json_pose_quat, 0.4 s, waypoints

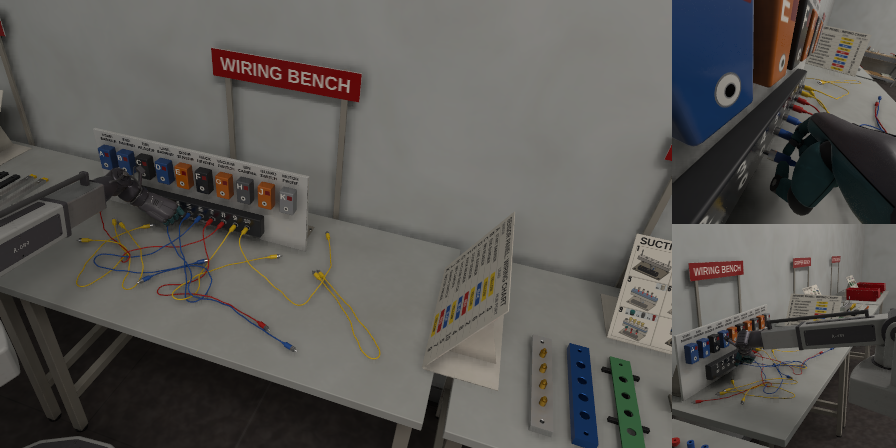R 750 146 52, 43 14 -89, 32 -95 0, 0, tips 18 36 104, 19 59 104, 7 33 70, -8 29 64, -18 31 57. Base. Camera -98 -1035 1047, 68 44 -58, 58 -82 6
{"arm": {"position": [0.750, 0.146, 0.052], "rotation": [0.038, -0.960, -0.156, -0.230], "gripper": 0.000, "thumb": [0.018, 0.036, 0.104], "index": [0.019, 0.059, 0.104], "middle": [0.007, 0.033, 0.070], "ring": [-0.008, 0.029, 0.064], "little": [-0.018, 0.031, 0.057]}, "base": [0.000, 0.000, 0.000]}

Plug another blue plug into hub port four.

{"arm": {"position": [0.754, 0.151, 0.053], "thumb": [0.017, 0.039, 0.101], "index": [0.020, 0.054, 0.102], "ring": [-0.008, 0.029, 0.063], "little": [-0.017, 0.031, 0.058]}}
